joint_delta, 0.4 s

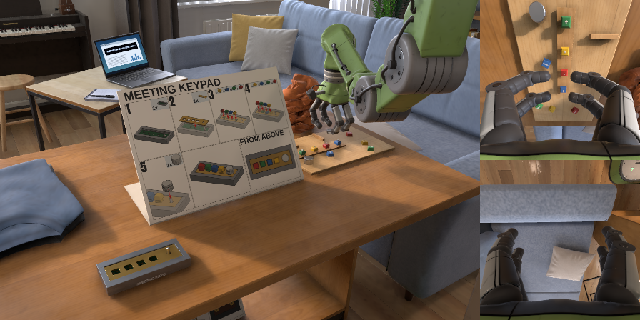R joints 60 66 -10 50 131 134 -20, 388 -734 208, 0 0 -100, 0 100 0, 126, tips 18 -74 147, 18 74 147, -18 74 147, -18 -74 147. L joints -25 5 34 67 130 134 -26, 490 1 72, 0 0 -100, 100 -3 0, 27, tips 18 22 131, 18 -21 131, -18 -22 131, -18 21 131. Torso joints 763. Base. Camera -363 841 574, 75 -48 -46, -53 -85 1

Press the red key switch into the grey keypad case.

R500500500500500500500500 L477531481456448489521499i500500500m500500499r500500500 B500500500
